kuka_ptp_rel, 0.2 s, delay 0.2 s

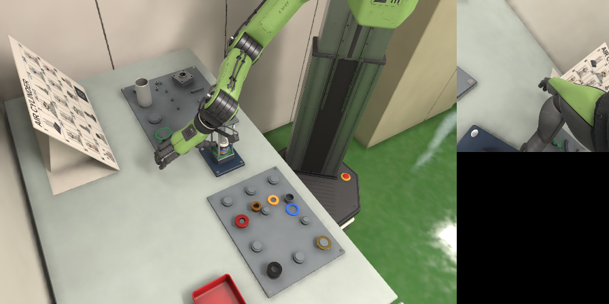R joints 10 34 88 -89 45, 453 -476 47, -27 -9 -96, 58 -81 -9, 96, tips 16 -36 106, 21 130 107, 4 130 108, -12 131 104. Torso joints 814. Base. Camera 1102 -274 881, -63 -8 -77, -16 99 3

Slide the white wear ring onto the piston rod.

PTP_REL {A1 -0.02, A2 0.07, A3 0.15, A4 -0.13, A5 0.02}
